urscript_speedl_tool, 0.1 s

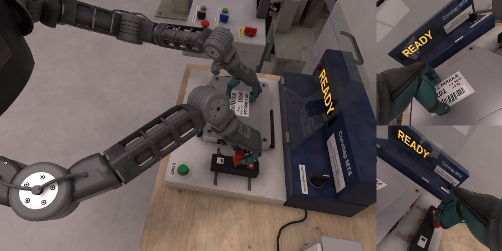R 168 614 381, 1 100 0, 99 -1 -15, 0, tips 23 44 121, 21 56 124, 4 62 126, -13 55 122. L 210 661 638, 1 100 0, -99 1 15, 63, tips 16 -7 124, 21 -85 125, 4 -87 125, -12 -86 122. Base. Camera 710, 3 79 61, 100 -4 0

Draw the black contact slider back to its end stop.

speedl(in_tool([0.000, 0.000, 0.000, 0.00, 0.00, 0.00]), a=5) # right
rq_move(250) # right
set_thumb([-0.002, -0.017, 0.005]) # right
set_index([0.000, 0.000, 0.000]) # right
set_middle([-0.002, 0.014, 0.005]) # right
set_ring([0.000, 0.000, 0.000]) # right
speedl(in_tool([0.000, 0.000, 0.000, 0.00, 0.00, 0.00]), a=5) # left
rq_move(93) # left
set_thumb([0.000, 0.000, 0.000]) # left
set_index([0.000, 0.000, 0.000]) # left
set_middle([0.000, 0.000, 0.000]) # left
set_ring([0.000, 0.000, 0.000]) # left
set_base([0.000, 0.000, 0.00])
